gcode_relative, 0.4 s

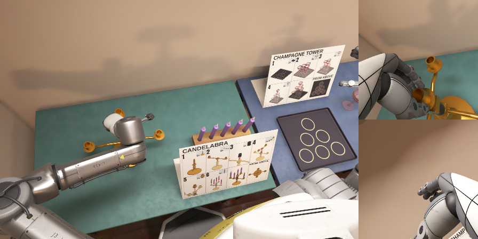R 316 -594 558, 86 50 -12, 51 -80 30, 104, tips 9 -10 133, 25 112 135, 7 113 135, -11 113 131. L 597 128 257, 0 -2 -100, -94 -33 1, 26, tips 15 -29 135, 25 -72 136, 6 -71 136, -11 -43 71. Base. Camera 185 171 1123, 36 -28 -89, -50 -86 7

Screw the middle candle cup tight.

T1 G91 G1 X0.1 Y0.0 Z0.0
T2 G91 G1 X-0.1 Y0.2 Z0.0 A0.1 B-0.1 C6.9 S7.1
T2 M100 (thumb) 0.4 -9.2 -2.7
T2 M100 (index) -0.4 4.5 -1.5
T2 M100 (middle) 0.1 5.4 -2.5
T2 M100 (ring) 0.0 -0.5 -2.6
